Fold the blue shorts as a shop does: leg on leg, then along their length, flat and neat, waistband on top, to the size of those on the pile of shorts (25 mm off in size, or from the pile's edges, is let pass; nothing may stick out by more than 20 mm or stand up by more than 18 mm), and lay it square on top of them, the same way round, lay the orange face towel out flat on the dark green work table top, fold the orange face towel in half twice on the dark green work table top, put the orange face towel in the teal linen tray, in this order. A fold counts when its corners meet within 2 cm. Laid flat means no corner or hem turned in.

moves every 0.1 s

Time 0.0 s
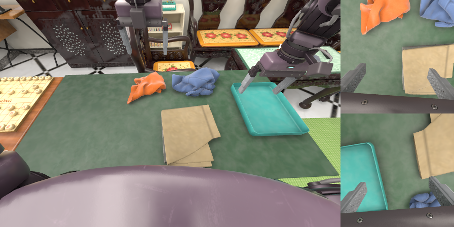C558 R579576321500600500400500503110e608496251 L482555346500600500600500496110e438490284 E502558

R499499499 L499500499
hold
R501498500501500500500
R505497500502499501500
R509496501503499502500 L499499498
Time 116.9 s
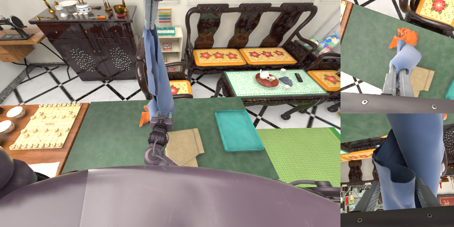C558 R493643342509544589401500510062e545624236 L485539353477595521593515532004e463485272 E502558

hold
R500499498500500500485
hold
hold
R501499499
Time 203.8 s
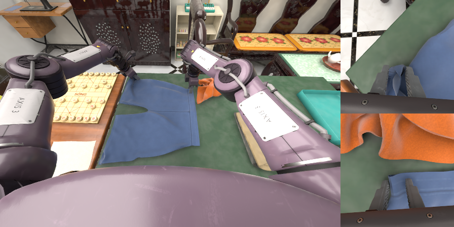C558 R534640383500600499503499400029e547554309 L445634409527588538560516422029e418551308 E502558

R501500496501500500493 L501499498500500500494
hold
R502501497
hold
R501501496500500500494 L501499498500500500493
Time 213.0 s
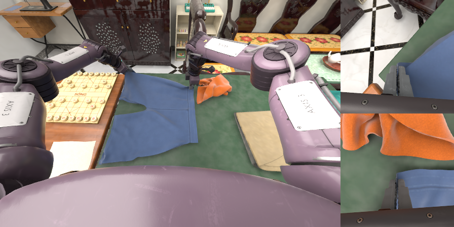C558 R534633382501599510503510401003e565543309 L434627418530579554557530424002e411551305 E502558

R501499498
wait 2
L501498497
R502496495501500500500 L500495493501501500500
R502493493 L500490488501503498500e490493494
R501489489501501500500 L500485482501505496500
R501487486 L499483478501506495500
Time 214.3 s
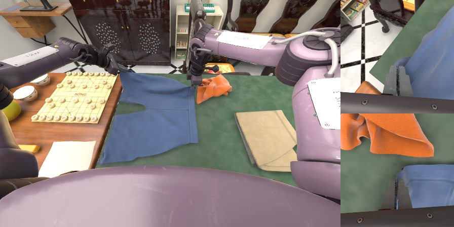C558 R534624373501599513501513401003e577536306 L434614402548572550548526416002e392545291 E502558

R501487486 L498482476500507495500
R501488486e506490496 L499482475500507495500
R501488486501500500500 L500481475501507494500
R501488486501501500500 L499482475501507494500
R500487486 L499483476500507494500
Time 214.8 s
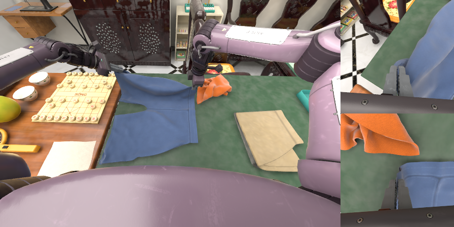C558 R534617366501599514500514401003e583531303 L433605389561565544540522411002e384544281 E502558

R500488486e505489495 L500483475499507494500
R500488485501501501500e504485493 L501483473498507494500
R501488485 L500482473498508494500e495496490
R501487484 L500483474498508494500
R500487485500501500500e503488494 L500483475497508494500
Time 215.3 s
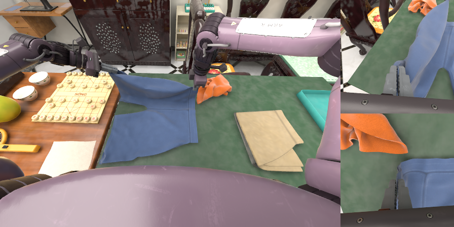C558 R534611359500599516498516401003e588525299 L432595375574559533530516406002e379543272 E502558

R500488485e501485493 L499484474497508493500
R500487486501501500500 L499484473498508493500
R501487485 L499484473498508494500
R502487485 L499484473498508494500
R502487485501500500500e502488492 L499484473498508494500
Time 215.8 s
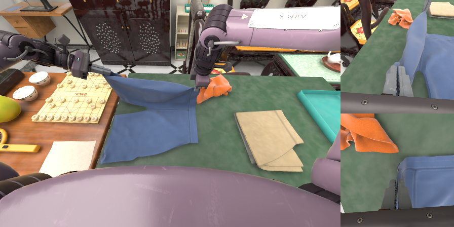C558 R534605352501599517497517401003e591519295 L431588363583551521518509402002e376542266 E502558

R501488485501501500500e500483490 L498484474497508494500
R500488485 L498483475497508494500
R501491488 L499486480498506495500
R502494491 L501490485499505496500
R502497495 L502495492
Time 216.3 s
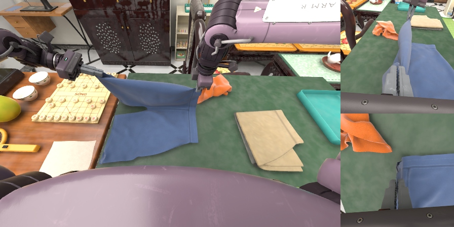C558 R534599345501598517496517402003e593513291 L430580350591542507506504400002e375542264 E502558

L501498497
R501499499
hold
R501499499501500500500
hold
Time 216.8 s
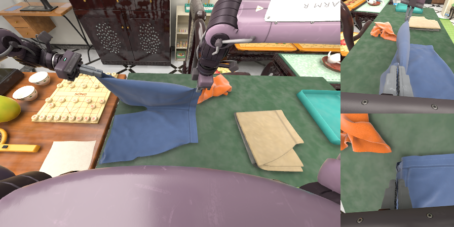C558 R534598344501598517496517402003e593513291 L430580349591541506505504400002e375541263 E502558

hold
hold
hold
hold
hold
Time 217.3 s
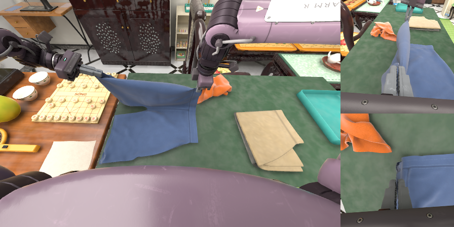C558 R534598345501598518496518402003e593513291 L430580349591541506505504400002e375541263 E502558

hold
hold
hold
hold
hold
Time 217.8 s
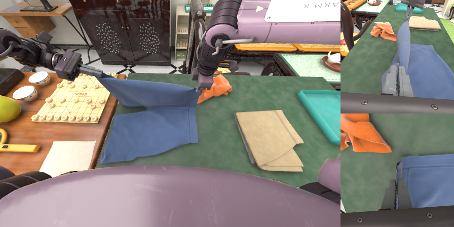C558 R534598345501598518496518402003e593513291 L430580349591541506505504400002e375541263 E502558

hold
hold
L501500499
Re497497503 Le501494503
R501500499e498495504 Le501491503
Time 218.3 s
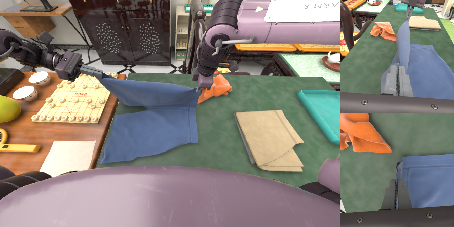C558 R534599345501598518496518402003e593513291 L430580350591541506505504400002e375541264 E502558

Re498495504 Le501491504
Re498495504 L501500498e501492504
Re498494505 Le501490504
Re498493505 Le501488504
R501500498e498492505 Le501487505
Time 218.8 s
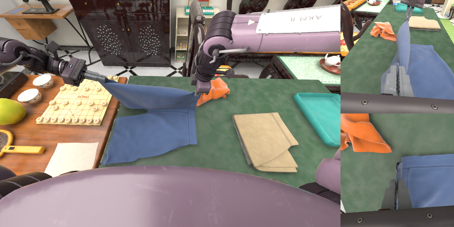C558 R534606345501598518496518402003e593516293 L430587349591541506505504400002e375543264 E502558

Re497491506 Le502486505
Re497491506 Le502485506
Re497491507 Le502484506
Re497490507 Le502483506
Re496490507 Le502483507
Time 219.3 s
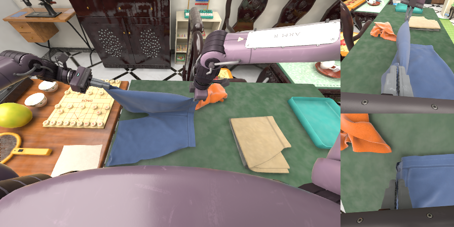C558 R534617344501598518496518402003e592521295 L430598349591541506505504400002e375546265 E502558

Re496490507 Le503484507
Re496490506 Le503483508
Re496490506 Le503483508
Re495490506 Le503484508
Re495490506 Le503485509
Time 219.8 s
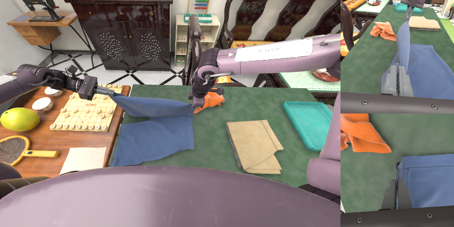C558 R534629344501598518496518402003e591527298 L430610349591541506505504400002e376548267 E502558

Re495491506 Le504485509
Re495491506 Le504486509
Re495492505 Le504487509
Re495493505 Le504488509
Re496494504 Le504490508
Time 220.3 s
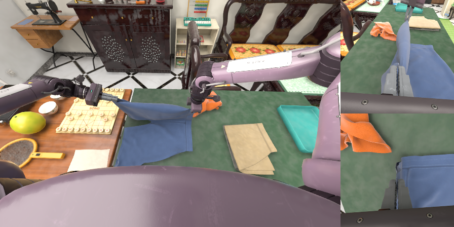C558 R534640344501598518496518402003e590533301 L430621349591541506505504400002e378552270 E502558

Re496494504 Le504491508
hold
R500498499e496495503 Le504493507
hold
Re496496503 L500497499e503494506
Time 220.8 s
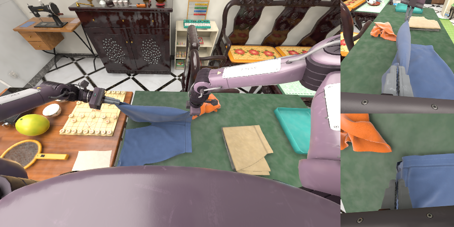C558 R534647344501598518496518402003e588537302 L430628349591541506505504400002e379555272 E502557

hold
L501497499
Re498500501 Le503500505
hold
hold
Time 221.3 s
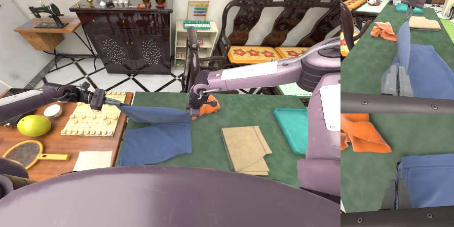C558 R534649344501598518496518402003e588538303 L430630349591541506505504400002e379556272 E502558

L501499498
R501498499
hold
hold
hold
hold
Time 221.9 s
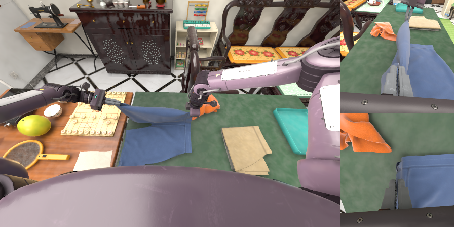C558 R534649344501598518496518402003e588538303 L430630349591541506505504400002e379556272 E502558

hold
R501499496501501500500 L501498494502502501500
R501499493502501500500e505506498 L500497488505503502500
R500499489504500500500e509510497 L499496481508505503500
R500500486504500500500 L499495476511506504500
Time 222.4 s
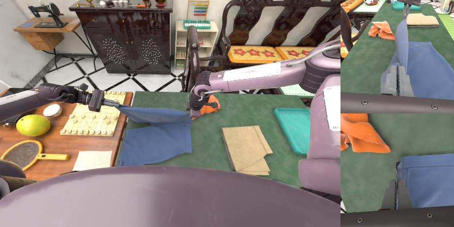C558 R534648342501598521496521402003e591539301 L430629344590543505501511401002e377553268 E502558

R500500485505500500500 L499494475512506504500
R500502484505500500500 L499496474511507504500
R500502485505500500500 L499498474511507504500
R500502486504500499500 L499500475512507504500
R501503486504500499500 L499503477512507504500
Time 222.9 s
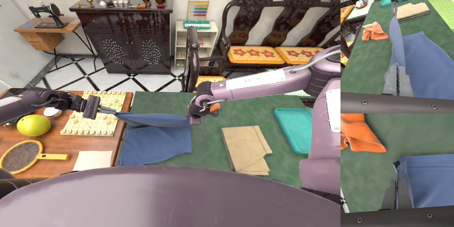C558 R533649334501596529496529404003e593541301 L429628332587549505487532406002e373551257 E502558

R501505486504500500500 L500507477511507504500
R501507486504500500500 L500511477511508504500
R501509486504500500500 L500513478511508504500
R501511486504500500500 L499516479510508504500
R500511486503500500500e500514501 L499517479510508504500
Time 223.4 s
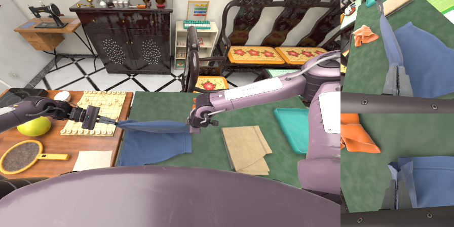C558 R533654327502593536496536407003e593544302 L429635320584554503472550418002e372552250 E502558

R500510486503500500500e503518499 L499517480511508504500
R501509486504500500500 L500517480511508505500
R501510486504500500500 L501517480511507505500
R500510486504500500500 L501517479511507504500
R499510486503500500500e500518499 L499517479511508504500
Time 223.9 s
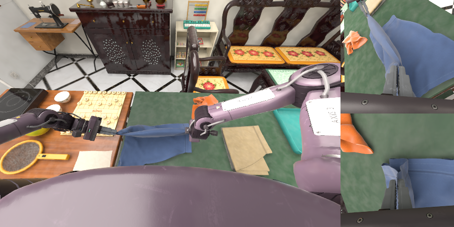C558 R533660321502591541496541409003e593552302 L429644311581559503458561433002e371553245 E502558

R500511487503500500500e503522496 L499518480511508504500e500499496
R501512487504500500500 L499518481511508504500
R500512487504500500500 L500518480511508504500
R499512487504500500500 L500519480510507504500
R499512487504500500500e498518497 L499519480509507504500
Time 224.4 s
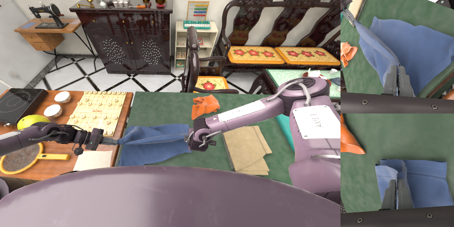C558 R532666314502588547496547412003e592562301 L428655300577564504445569454002e371553242 E502558

R500513487503500500500e503521494 L498520481508508504500
R501514487503500500500 L499520481508508504500
R501514488504500500500 L500520481508508505500
R500514488504500500500 L500520482508508505500
R500514487504500500500 L499521482508508504500
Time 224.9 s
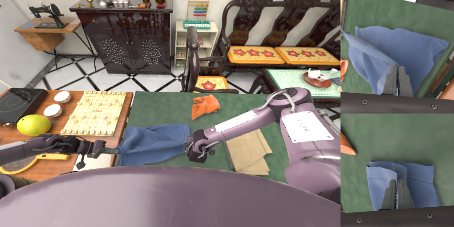C558 R531674308502585553496553415003e590570300 L427666290572569503434571474002e371554243 E502558

R500514487503500500500 L498521482508508504500
R500514487503500500500 L499522482508507504500
R501514488504500500500 L500521483508507504500
R501512489503500500500 L499516487507506504500
R501508493502500500500 L500511490505504503500e501504504
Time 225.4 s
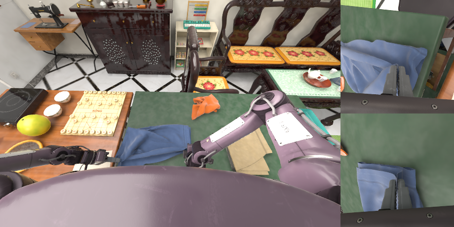C558 R531682301502581558496558419003e582575302 L427678282568573504427568495002e372555248 E502558

R501504496e494503500 L500505494502502501500
Le501501501
hold
hold
R501499499 L501499499
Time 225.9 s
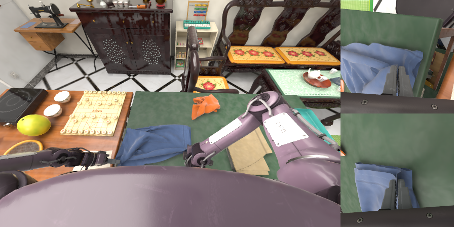C558 R531683300502581559496559419003e581576302 L427680280567574504426567498002e372556248 E502558

hold
hold
R500500500
hold
hold
R501499499
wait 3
R501496503 L501494506499499500500
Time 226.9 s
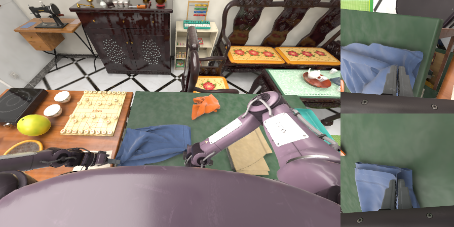C558 R531683300502581559497559419003e581576302 L427680280567574504426567498002e372556248 E502558

R501492508499500500500 L502488514498497499500
R502487514498500500500 L503482521497495498500
R503484518497500500500 L503477526496493496500
R503483519497500500500 L504474529495492496500
R503483518498501500500 L504474529495493496500
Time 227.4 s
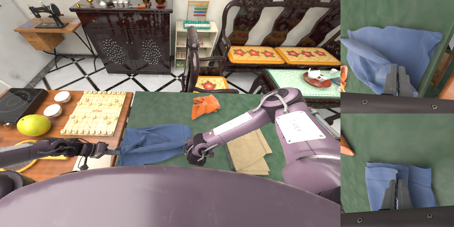C558 R531676308502583555497555417003e589570301 L428670292570571506431570486002e371554246 E502558

R502484519498501500500 L503475529495493496500
R502484520498500500500e508486500 L502475529495492496500
R502484520498500500500 L503475529495492496500
R502483519497500500500 L503475530496492496500
R503483518497500500500 L502474531496492496500
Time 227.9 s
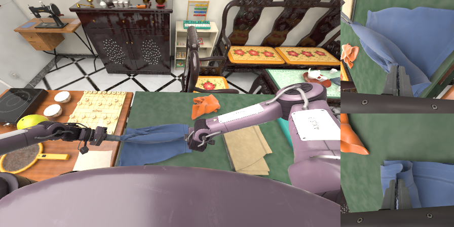C558 R532668319503586551496551414003e594564300 L429657309575566510439573470002e371553247 E502558

R503483518497500500500 L501474532496491496500
R503484519498500500500e503485501 L502475532497489496500
R503483520498500500500 L503476531498488496500
R502483520497500500500 L503476531498488496500
R501484519497500501500 L503476531498488496500
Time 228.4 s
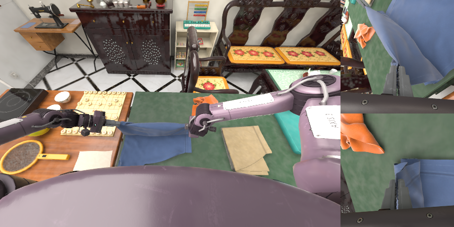C558 R533659330503589546497546411003e597557299 L430644326576561522453575454002e371553248 E502558

R502484520497500501500 L503476532498488497500
R502485520497500500500 L503477533498488496500
R502486521498500500500 L502480533498488496500
R501489520498500500500e495492503 L501483533498488496500
R502493520497500500500 L501488533497488497500
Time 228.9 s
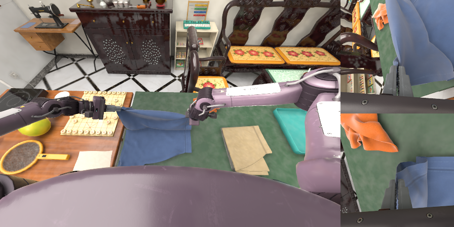C558 R533651342502591542496542409003e597551299 L430633345574557536470576442002e372553251 E502558

R502497520497500500500 L501494532496489497500
R503500521497500500500 L503500533496490497500
R503504521497500500500 L504506534495490497500
R502508523497500501500 L504509534495489497500
R502511524497500501500e486504507 L503512535495489497500
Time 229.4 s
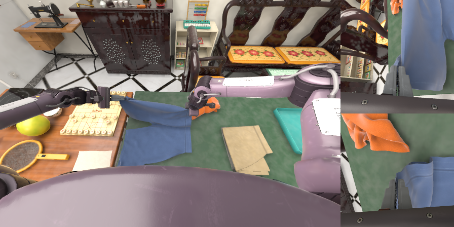C558 R534652354502593536496536407003e593552301 L432634364570556545488571431002e375556264 E502558

R501511522498500500500 L503514534495490497500
R501511522498500500500 L503514534496490497500
R502511522497500500500 L503514533495489497500
R502510522497500500500 L503514533495489497500
R502510522497501501500 L503514533495490497500
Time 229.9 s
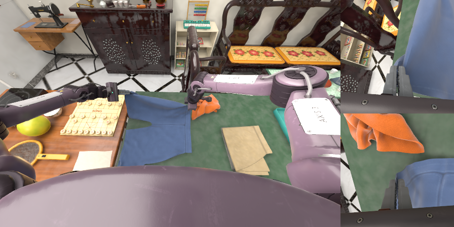C558 R535660367502595531496531405003e584556305 L433643383564556552506564423002e384563279 E502558

R503510522498501501500 L503514532495490497500
R503509517498500500500 L503512527496492498500
R502506512 L503508518498494499500
R501502505 L501503508499496499500
R501499500500500500500
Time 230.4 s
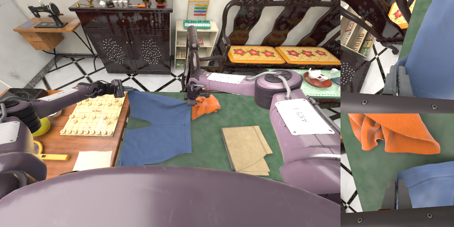C558 R535664375502596527496527404003e577560306 L434649396559557556519558421002e392569287 E502558

R501498498
hold
hold
hold
L502499500
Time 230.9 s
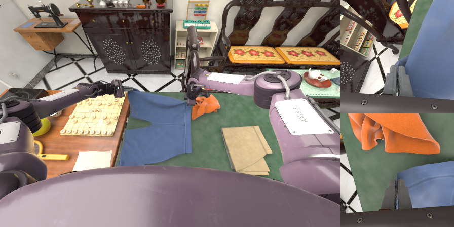C558 R535664376502596527496527404003e576560307 L434649396559557557519558421002e392569288 E502558

hold
L501498499
hold
hold
L501499499
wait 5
R501499498 L501498497500501501500
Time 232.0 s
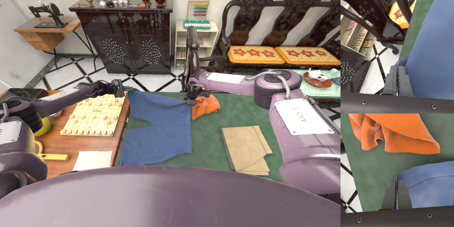C558 R535664376502596527496527404003e576560307 L434649397559557557519558421002e393570288 E502558

R500497495502500500500 L501496493501503502500
R500495491503500500500 L500493487503505502500
R500493485505500500500 L500489479505509503500
R499492481507500500500 L501486474506512504500
R498491480507500500500e514493496 L501486472506513505500
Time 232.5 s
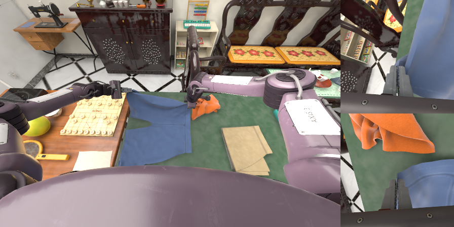C558 R534662370502594534496535406003e583558305 L434645389563557552506564423002e388565283 E502558

R498491481507500500500 L501487471506513505500
R498491481507500500500 L500487472507513505500
R499492480507500500500 L500487473507513505500
R499491481508500500500 L500487473506513505500
R499491482508500500500 L500487473506513505500
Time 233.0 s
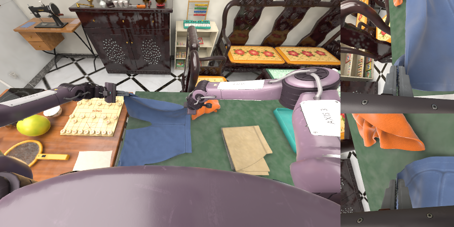C558 R533657360502588547496547412003e591555302 L433639374569558543482572433002e380559275 E502558

R499491482508500500500 L500487473506513504500
R499491482507500500500 L500488472506513504500
R499492481507500500500e503497498 L500487473507513505500
R500493481508500499500 L500487473507513505500e495487489
R499493482508500500500 L499488472506513505500
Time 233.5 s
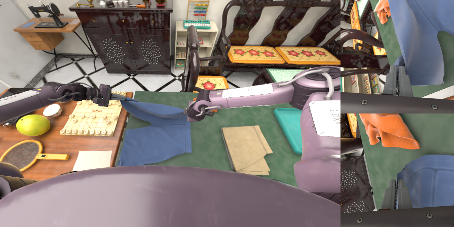C558 R532653352502581558496558419003e595553300 L433632361573559534462577448002e376552266 E502558

R499494482507500500500 L499490472506513505500
R500497481506500500500 L499497472505512505500
R500499482505500500500 L499501474505511505500
R501503482 L499507474504510504500
R502506483501500500500 L499512474503509503500
